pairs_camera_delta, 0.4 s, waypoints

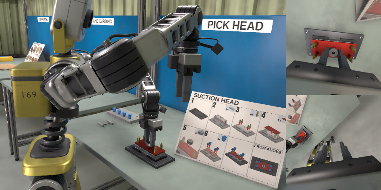R 111 1 712, -3 96 27, 20 27 -94, 40. L 29 208 1113, -3 96 27, 56 24 -79, 29. Base. Camera 563, 3 -96 -27

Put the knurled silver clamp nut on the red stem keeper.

R: position x=+0 y=+0 z=+0 rotation rx=+0.0 ry=+0.4 rz=+0.2 | L: position x=+1 y=+0 z=+0 rotation rx=-1.6 ry=+49.8 rz=+13.6 grip=-29 | base forward=+0 left=+0 turn_left=+0.0
